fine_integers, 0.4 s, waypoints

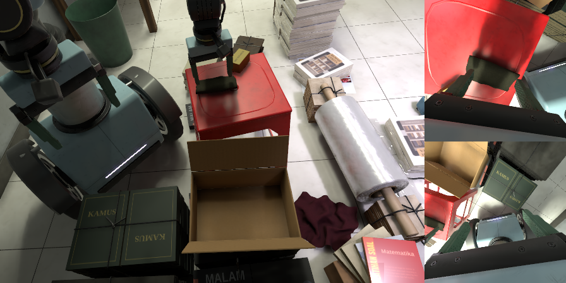R 380 -41 652, 0 0 -100, 0 -100 0, 110. L 330 311 475, 1 -1 -100, -54 -84 1, 86. Camera 767 -70 979, -46 35 -82, 72 69 -11
38041,-4135,65238,31412,1,17,11000,33040,31074,47494,30022,-8875,147,8591

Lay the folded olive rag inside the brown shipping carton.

38050,-4124,65228,31416,0,11,11000,33941,31078,47695,29013,-12019,65,8585
